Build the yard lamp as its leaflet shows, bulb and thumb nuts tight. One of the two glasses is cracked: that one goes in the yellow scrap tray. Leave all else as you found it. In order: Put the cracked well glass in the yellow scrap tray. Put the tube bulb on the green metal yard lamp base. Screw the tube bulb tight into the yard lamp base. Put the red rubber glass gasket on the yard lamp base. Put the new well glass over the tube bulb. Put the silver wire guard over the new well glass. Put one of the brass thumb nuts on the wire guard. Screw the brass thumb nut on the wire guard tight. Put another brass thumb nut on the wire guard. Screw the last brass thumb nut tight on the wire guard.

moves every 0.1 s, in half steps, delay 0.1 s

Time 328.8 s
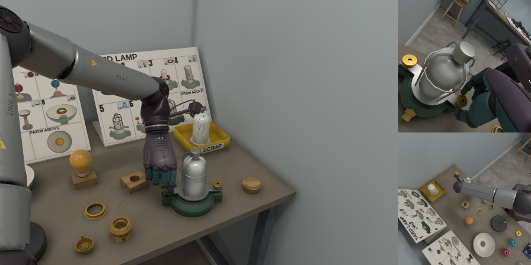C530 R489624395500600500526500404014t506526625i526567626m506545570r490542561l478541556e426530365

Rt495509500i504492500
Rt503510499i497491498
Rt508511499i494490497
Rt509506500i495493498
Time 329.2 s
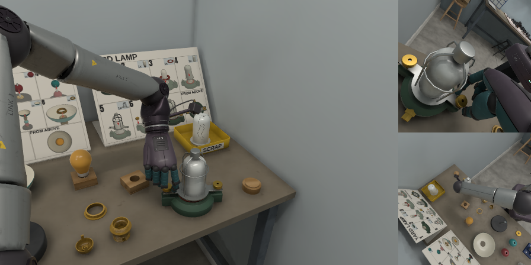C530 R489624395500600500526500404001t501535624i530559625m506545570r490542561l478541556e426530365

Rt509505500i495494498
Ri495494498
Rt510505498i494494497
Rt511506498i494494497
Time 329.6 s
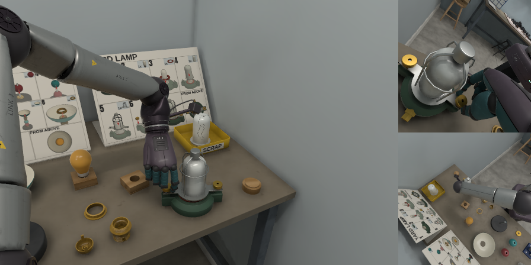C530 R489624395500600500527500404004t503533625i527560626m506545570r490542561l478541556e426530365

Rt512506497i493493497
Rt511508497i493492497
Rt510509497i494491497
R501498499t509510497
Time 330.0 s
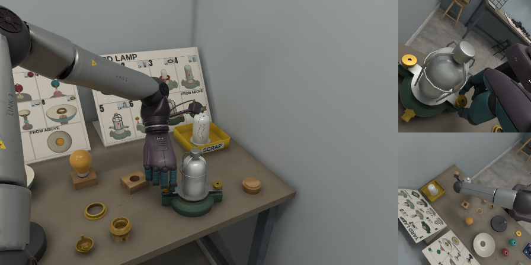C530 R489624395500600500527500404010t512529624i519564626m506545570r490542561l478541556e426530365

Rt504500500i497501500
Rt503497500i499504500
Rt502495500i499505500
Rt497496500i502503500
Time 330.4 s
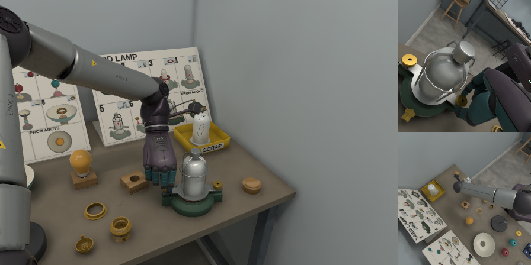C530 R489624395500600500527500404015t517526624i515568626m506545570r490542561l478541556e426530365

Rt490499500i509500500
Rt484505500i514495500
Rt485508500i515493500
Rt492509500i508492500
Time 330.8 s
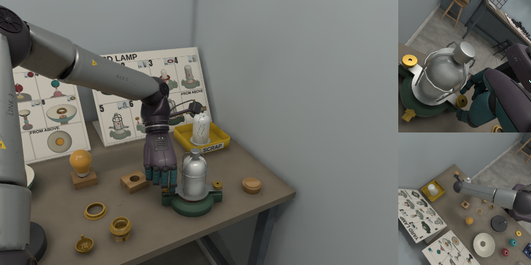C530 R489624395500600500526500404014t505527625i526566626m506545570r490542561l478541556e426530365

Rt500510500i500491499
Rt507511499i495489498
Rt508510499i494490497
Rt509505499i495494498
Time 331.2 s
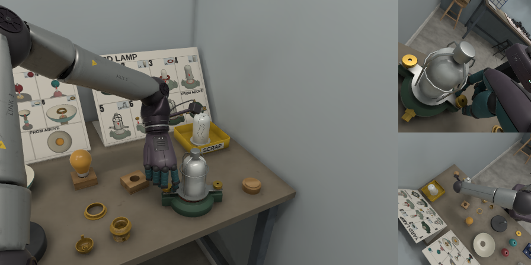C530 R489624395500600500526500404001t501535625i530558626m506545570r490542561l478541556e426530365

Rt509505499
Rt510505499i494495498
Rt511505498i494494497
Rt511506498i493494497
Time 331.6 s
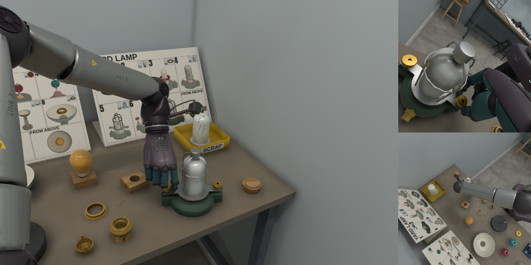C530 R489624395500600500526500404005t504533625i526561626m506545570r490542561l478541556e426530365

Rt511507498i493493497
Rt511508497i494492497
Rt510510497i495491497
hold
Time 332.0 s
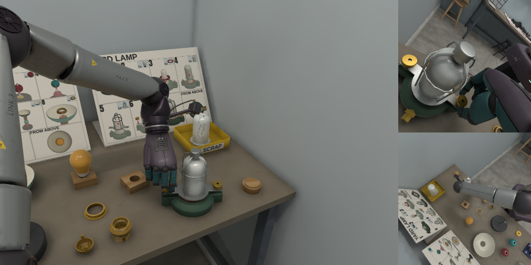C530 R489624395500600500527500404010t513529625i518564626m506545570r490542561l478541556e426530365

Rt503498500i498502500
Rt501495500i499505500
Rt499495500i501504500
Rt493498500i507502500
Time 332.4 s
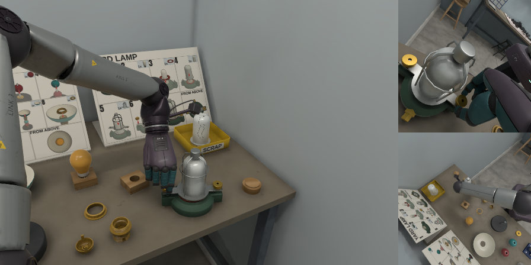C530 R489624395500600500527500404015t516526624i515568626m506545570r490542561l478541556e426530365

Rt487503500i513498500
Rt484507500i515494500
Rt489508500i510492500
Rt497509499i502491499
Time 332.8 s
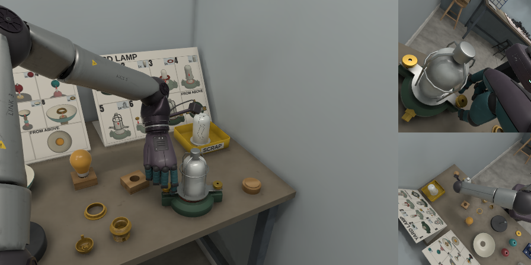C530 R489624395500600500526500404009t500530625i531564626m506545570r490542561l478541556e426530365

Rt505510499i496490498
Rt508511499i494490497
Rt508506500i495493498
Rt508505500
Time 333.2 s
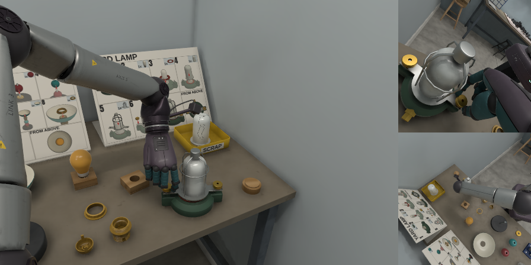C530 R489624395500600500526500404001t501535624i529558625m506545570r490542561l478541556e426530365

Ri496494498
Rt508505499
Rt508506499
Rt508506499i496494498
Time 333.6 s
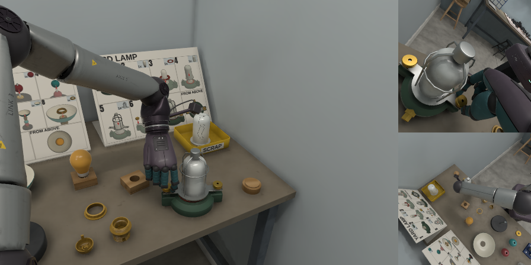C530 R489624395500600500527500404003t503534625i527560626m506545570r490542561l478541556e426530365

hold
Rt508506499
hold
Rt505508498i498493497
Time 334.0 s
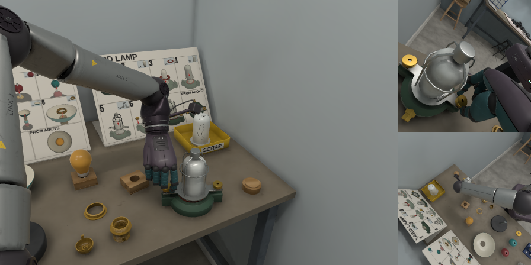C530 R489624395500600500527500404005t505532625i526561626m506545570r490542561l478541556e426530365

Rt501502499i500498498
Rt497497500i502503500
Rt498496500i502504500
Rt502495500i499505500
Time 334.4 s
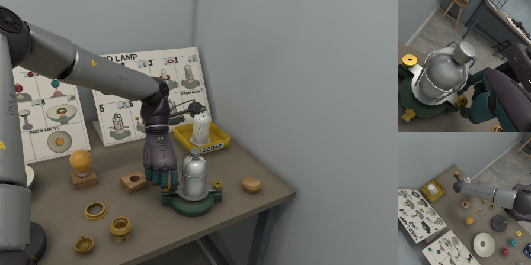C530 R489624395500600500527500404009t503530624i527564626m506545570r490542561l478541556e426530365

Rt507495500i493505500
Rt511495500i490504500
Rt501500500i499500500
Rt499500500i499500500m500500501r500500501
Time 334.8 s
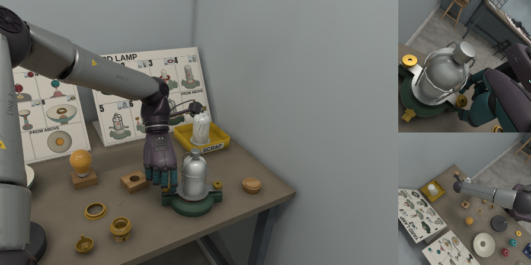C530 R489624395500600500526500404016t511525624i520568625m506545570r490542561l478541556e426530365

Rt503499500i495501500m500499504r500500502l500499503
Rt506498500i493502500l501498503
Rt505507500i495498500r500498504l501499503
Rt502506500i499495500
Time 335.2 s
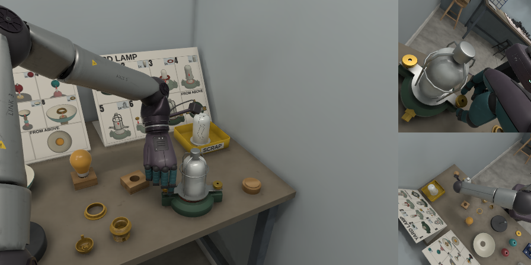C530 R489624395500600500526500404016t514525624i515569626m506544574r490541564l479539559e426530365

Rr500499502l500500501
Rt501499500i501494500
Rt501505499i501496499
Rt501510498i501492498m500500497r500500497l500500498
Rt501511497i501492497l501500497
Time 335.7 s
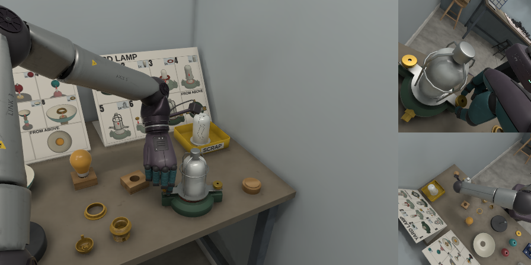C530 R489624395500600500526500404011t515528625i516565626m506544574r490540565l479539559e426530365

Rt501511497i501491497m500500497r500500497
Rm500500497r500500497l501501497
Rm500500497r500500497
Rm500500497l500500498
Rm500500497r500500497l500500498
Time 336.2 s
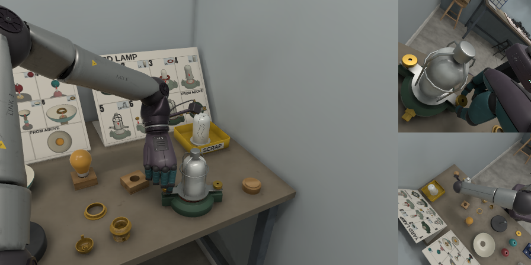C530 R489624395500600500527500404010t514529624i516565625m507544568r490540561l479540555e426530365

hold
Rm500500497r500501497l500501498
hold
Rm500500497r500501498l500501498
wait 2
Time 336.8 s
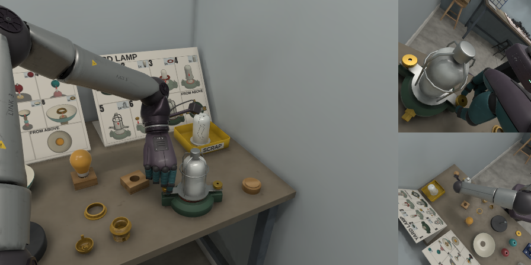C530 R489624395500600500527500404010t514529624i516565625m507544563r490541557l478541551e426530365

Rt502510498i501491498m500501499r500501499l500501499
hold
hold
Rr499501500
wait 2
Rt501508498i501493498m500500501r500500501l500500501
Rt500498500i500502500m500500502
Rt500495500i501505500m500500503r500499502l500499502
Rt495496500i504504500r500499502
Rt489500500i510500500m500500502r500499502l501499502
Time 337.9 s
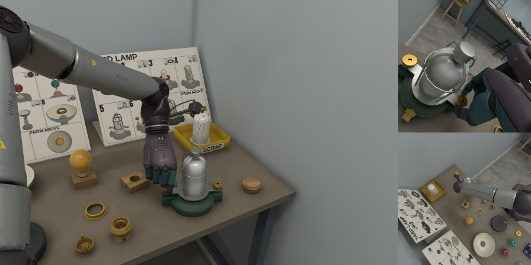C530 R489624395500600500526500404015t514526625i516568625m507545565r490542558l478541552e426530365

Rt485506500i514495500m500500502r500500502
Rt487508500i513492500r500500502
Rt495509500i506492500m500500502l500500501
Rt503510500i498491499r500500501
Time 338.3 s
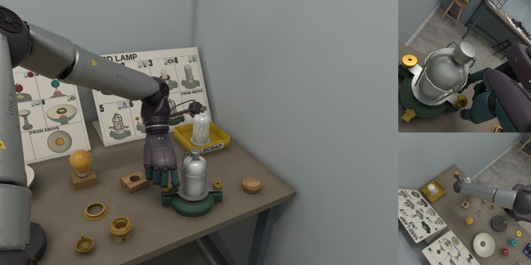C530 R489624395500600500526500404007t498532625i532562626m507545567r490541560l478541554e426530365

Rt508511499i493489497r500500501l500500501
Rt509507500i494492498
Rt509505500
Rt509504499i495495498m500500501r500500501
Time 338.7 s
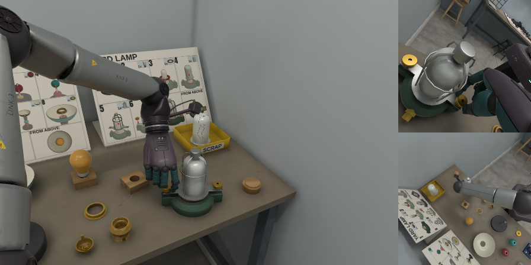C530 R489624395500600500526500404001t501536625i528559625m507545568r490541561l478541555e426530365

Rt510505499i495495498
Rt511505498i494495497l501500501
Rt511506498i493494497
Rt511507497i493493497
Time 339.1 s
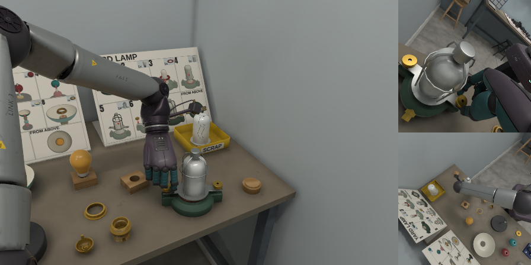C530 R489624395500600500527500404006t506532625i524562626m507545569r490541562l479541555e426530365

Rt511508497i494492497
Rt509510497
Rt505500500i497501500
R501498499t503497500i498504500
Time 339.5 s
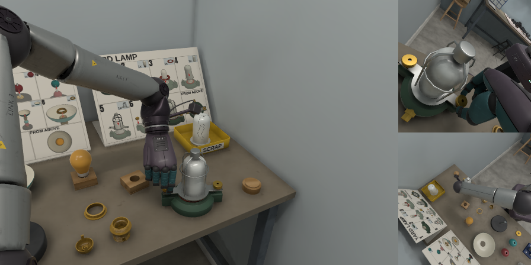C530 R489624395500600500527500404010t514529625i516565625m507545569r490541562l479541556e426530365

Rt502495500i499505500
Rt498496500i501504500
Rt491499500i508501500
Rt485504500i514496500
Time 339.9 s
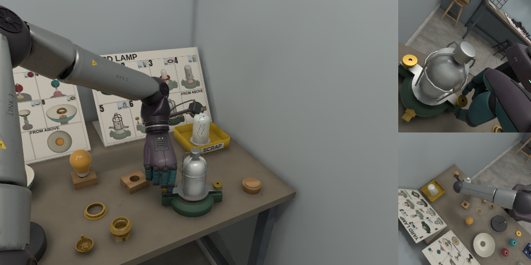C530 R489624395500600500526500404017t515525625i516570625m507545569r490541562l479541556e426530365

Rt484508500i515492500
Rt490509500i509492500
Rt499510499i501491499
Rt507511499i495490498
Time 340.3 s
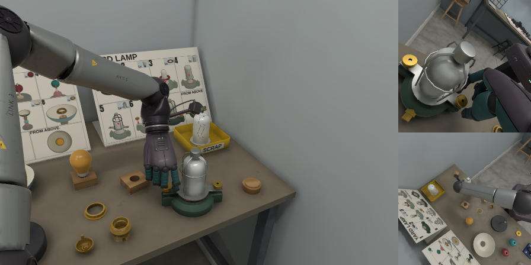C530 R489624395500600500526500404006t498532625i531562626m507545569r490541562l479541556e426530365

Rt509510499i494490497
Rt509505500i496494498
Rt508503500i495494498
Rt509502500i495495498
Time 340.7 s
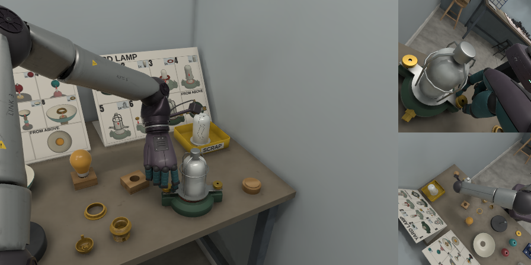C530 R489624395500600500526500404000t503537624i528559625m507545569r490541562l479541556e426530365

Rt509503499i494495498
Rt511504498i494495497
Rt511504498i493494497
Rt511505498i494493497
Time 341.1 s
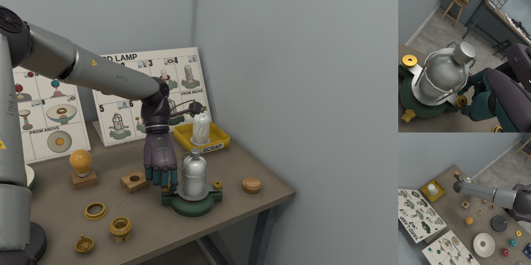C530 R489624395500600500527500404006t509533624i521563625m507545569r490541562l479541556e426530365

Rt509507498i495492498
Rt507508498
Rt503496500i498502500
Rt502493500i499505500
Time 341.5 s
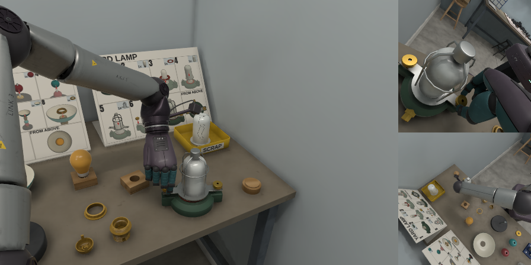C530 R489624395500600500527500404008t515532624i515565626m507545569r490541562l479541556e426530365

Rt500493500
Rt494496500i505503500
Rt487501500i512498500
Rt483506500i515494500
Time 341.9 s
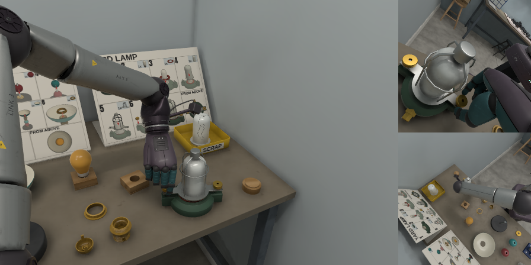C530 R489624395500600500527500404017t513525624i518570626m507545569r490541562l479541556e426530365

Rt487509500i511492500
Rt495509500i504492499
Rt504511499i497490498
Rt509511499i494489497
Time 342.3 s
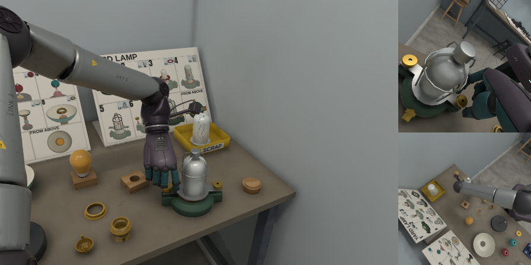C530 R489624395500600500526500404004t498534625i531561625m507545569r490541562l479541556e426530365

Rt509506500i495493498
Rt509505500
Rt509504499i495495498
Rt510505499i494495498
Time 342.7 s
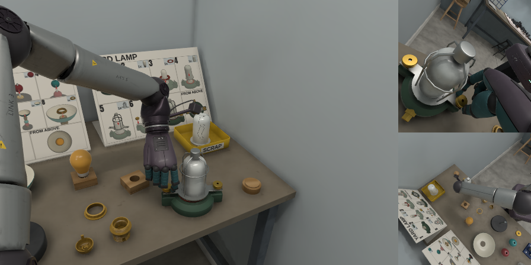C530 R489624395500600500526500404002t502535625i527560625m507545569r490541562l479541556e426530365

Rt511505498i493495497
Rt512506498i494494497
Rt512507497i494493497
Rt511509498i495492498
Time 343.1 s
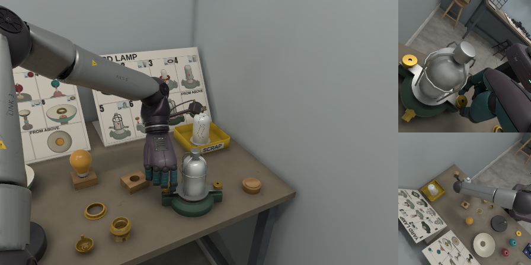C530 R489624395500600500527500404009t509530625i520564625m507545569r490541562l479541556e426530365

hold
Rt505500500i497501500
Rt503497500i498504500
Rt503495500i499505500
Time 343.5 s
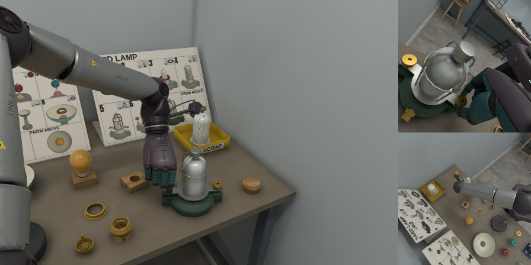C530 R489624395500600500527500404012t514528625i515566626m507545569r490541562l479541556e426530365

Rt498497500i503503500
R500500497t490500500i509500500
Rt484505500i514495500
Rt484508500i514492500
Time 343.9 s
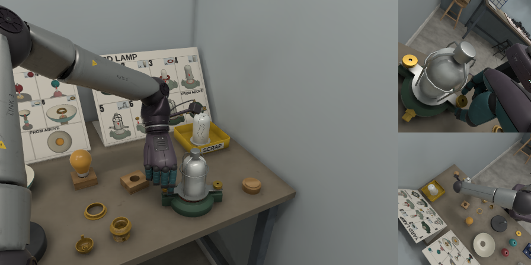C530 R489624395500600500526500404015t507526625i523568626m507545569r490541562l479541556e426530365

Rt492509499i508492499
Rt501510499i500491498
Rt508511499i495490498
Rt508509499i494490498
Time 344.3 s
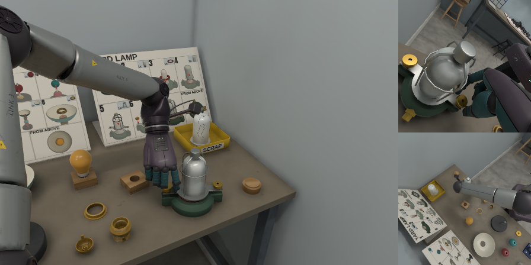C530 R489624395500600500526500404001t500536624i530558625m507545569r490541562l479541556e426530365

Rt509505500i495494499
Rt509504500
Rt510504499i494495497
Rt511505499i494495497
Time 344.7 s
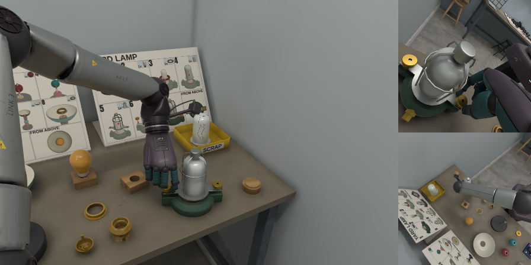C530 R489624395500600500526500404003t503534625i527560626m507545569r490541562l479541556e426530365

Rt511506498i493495497
Rt511507498i493494498
Rt511508497i494493497
Rt510509497
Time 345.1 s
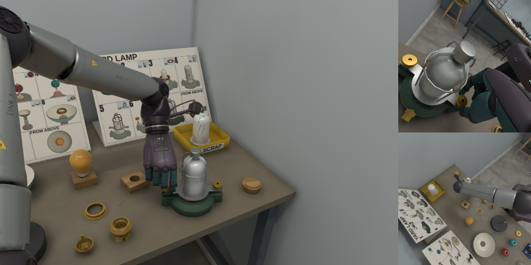C530 R489624395500600500527500404009t509530625i519564626m507545569r490541562l479541556e426530365

Rt508510497
Rt503498500i498503500
Rt502495500i498505500
Rt500495500i500505500
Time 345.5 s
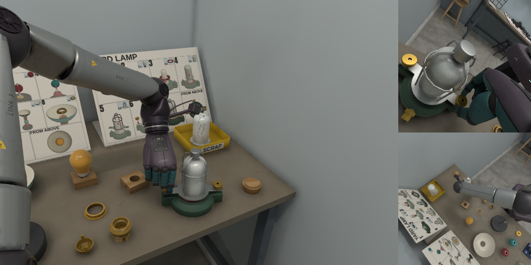C530 R489624395500600500527500404012t515528625i515566625m507545569r490541562l479541556e426530365

Rt493498500i506502500
Rt487503500i513497500
Rt484507500i515493500
Rt489509500i511492500
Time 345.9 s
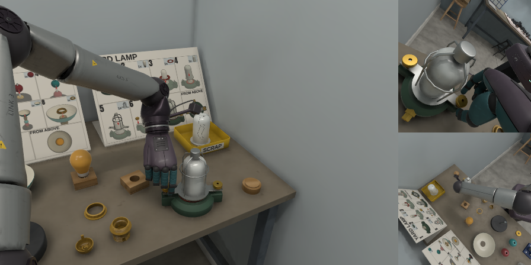C530 R489624395500600500526500404015t506526625i524568625m507545569r490541562l479541556e426530365

Rt497509500i503492500
Rt505511499i496490498
Rt508511499i493489497
Rt509506500i495493498
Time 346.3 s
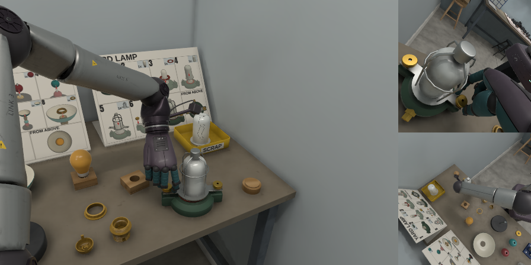C530 R489624395500600500526500404000t501536625i529559625m507545569r490541562l479541556e426530365

Ri496494498
Rt509503499i495495498
Rt510504498i494495497
Rt511505498i493495497
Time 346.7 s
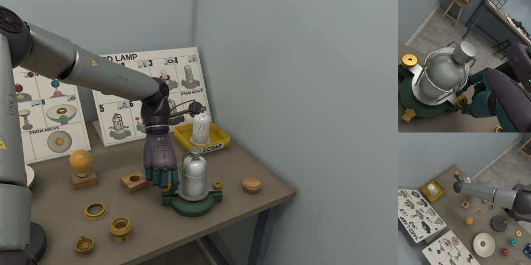C530 R489624395500600500526500404004t504534625i526561625m507545569r490541562l479541556e426530365

Rt511506498i493494498
Rt511507498i494493498
Rt510508498i495492498
Rt508509497
